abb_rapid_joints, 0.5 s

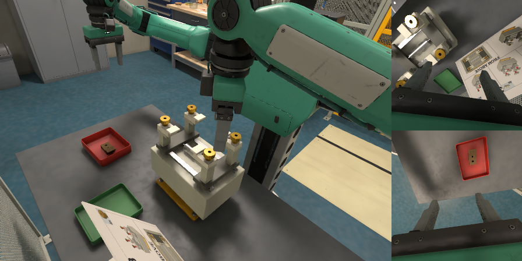R joints 102 79 -76 116 -76 112 -48, 440 -437 329, 0 0 -100, 100 -4 0, 68. L joints 108 30 -78 108 -69 104 -148, 478 82 371, 0 0 -100, 77 64 0, 89. Torso joints 592. Base. Camera 772 279 631, -59 -52 -61, -70 71 7
T_ROB_R: MoveAbsJ [101.6,79.2,-75.5,116.0,-76.1,112.0,-48.0], vmax, fine, tool0;
T_ROB_R: g_MoveTo 68.3;
T_ROB_L: MoveAbsJ [107.6,30.2,-78.2,108.2,-68.5,104.3,-147.9], vmax, fine, tool0;
T_ROB_L: g_MoveTo 88.9;
Set_torso [591.8];
Set_base [0.0,0.0,0.0];

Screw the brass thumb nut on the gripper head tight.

Stop;
